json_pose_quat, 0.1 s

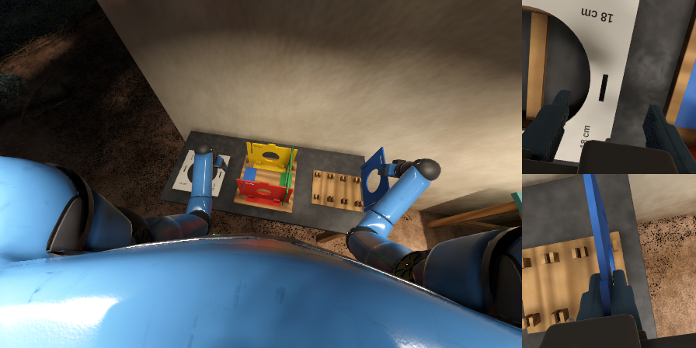R 532 -496 1019, 44 -2 -90, -5 -100 0, 10. L 521 304 888, 17 -1 -99, -5 -100 0, 76. Base. Camera 93 8 1725, 45 6 -89, 13 -99 0
{"right": {"position": [0.532, -0.496, 1.019], "rotation": [0.006, 0.974, -0.026, 0.225], "gripper": 0.010}, "left": {"position": [0.521, 0.304, 0.888], "rotation": [0.001, 0.996, -0.024, 0.086], "gripper": 0.076}, "base": [0.000, 0.000, 0.000]}

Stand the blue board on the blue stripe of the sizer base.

{"right": {"position": [0.531, -0.493, 1.021], "gripper": 0.000}}
